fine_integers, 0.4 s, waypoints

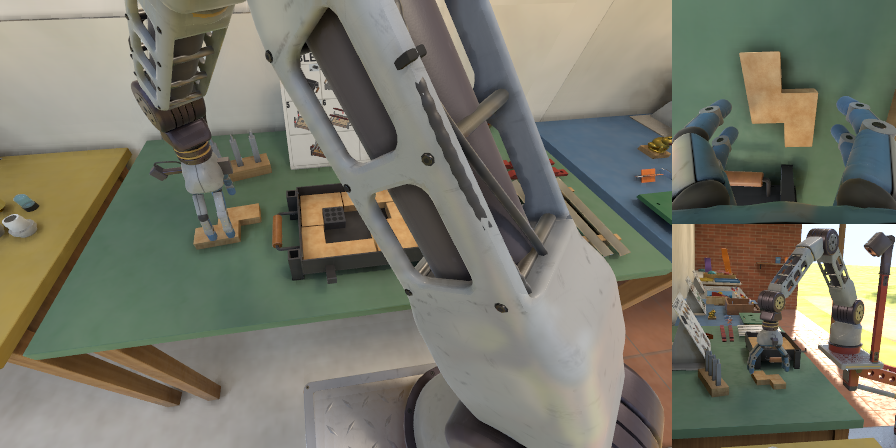R 758 378 59, 0 0 -100, 100 9 0, 117, tips 18 -66 146, 18 67 146, -18 67 147, -18 -67 147. Base. Camera 307 179 503, 65 -9 -76, -14 -99 0
75810,37787,5942,21131,23226,28,11742,1833,-6632,14611,1842,6710,14637,-1842,6665,14665,-1842,-6659,14665,0,0,0

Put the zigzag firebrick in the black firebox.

75587,37573,2044,21179,23281,-68,11606,1833,-6624,14614,1842,6704,14643,-1842,6628,14673,-1842,-6571,14674,-1,0,0
